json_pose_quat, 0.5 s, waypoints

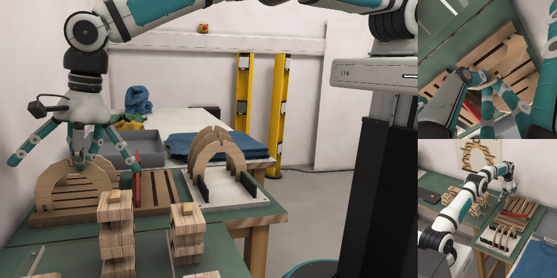R 831 -58 119, 14 -2 -99, -12 -99 0, 1, tips 0 -8 145, 107 -35 134, 6 7 146, -5 7 147, -107 -35 134. Base. Camera 781 525 320, -35 -90 -26, -93 36 2
{"arm": {"position": [0.831, -0.058, 0.119], "rotation": [0.006, 0.996, -0.059, 0.069], "gripper": 0.001, "thumb": [0.000, -0.008, 0.145], "index": [0.107, -0.035, 0.134], "middle": [0.006, 0.007, 0.146], "ring": [-0.005, 0.007, 0.147], "little": [-0.107, -0.035, 0.134]}, "base": [0.000, 0.000, 0.000]}

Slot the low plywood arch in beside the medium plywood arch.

{"arm": {"position": [0.768, -0.055, 0.169], "rotation": [0.005, 0.995, -0.063, 0.072], "gripper": 0.025, "thumb": [0.000, 0.021, 0.120], "index": [0.097, -0.032, 0.141], "middle": [-0.012, -0.016, 0.124], "ring": [0.012, -0.018, 0.123], "little": [-0.100, -0.032, 0.140]}}
